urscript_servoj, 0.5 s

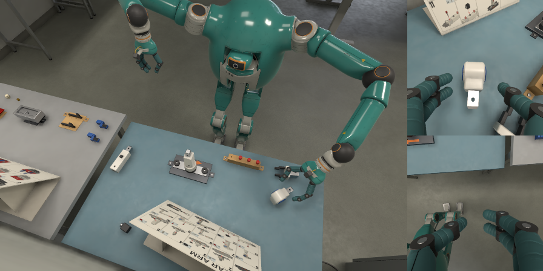R joints 98 113 -61 128 116 -93 133, 325 -363 302, 2 1 -100, -2 -100 -1, 24, tips 0 -21 146, 12 20 147, -12 20 147. L joints 85 79 -88 82 -49 33 -138, 617 319 106, 44 -48 -76, -73 -68 1, 69, tips 0 44 145, 12 -42 147, -12 -43 146. Torso joints 445. Base. Camera 979 79 967, -50 -16 -85, -29 96 -1
servoj([1.7042, 1.9800, -1.0623, 2.2424, 2.0257, -1.6253, 2.3162]) # right
rq_move(207) # right
set_thumb([0.000, -0.021, 0.146]) # right
set_index([0.012, 0.020, 0.147]) # right
set_middle([-0.012, 0.020, 0.147]) # right
servoj([1.4910, 1.3794, -1.5307, 1.4344, -0.8586, 0.5744, -2.4165]) # left
rq_move(115) # left
set_thumb([0.000, 0.044, 0.145]) # left
set_index([0.012, -0.042, 0.147]) # left
set_middle([-0.012, -0.043, 0.146]) # left
set_torso([0.445])
set_base([0.000, 0.000, 0.0000])

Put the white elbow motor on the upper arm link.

servoj([1.7050, 1.9803, -1.0613, 2.2433, 2.0267, -1.6267, 2.3163]) # right
servoj([1.4462, 1.2375, -1.5154, 1.3041, -0.8666, 0.5395, -2.4423]) # left
set_index([0.012, -0.043, 0.147]) # left
set_middle([-0.012, -0.042, 0.146]) # left
set_base([0.000, 0.000, 0.0001])
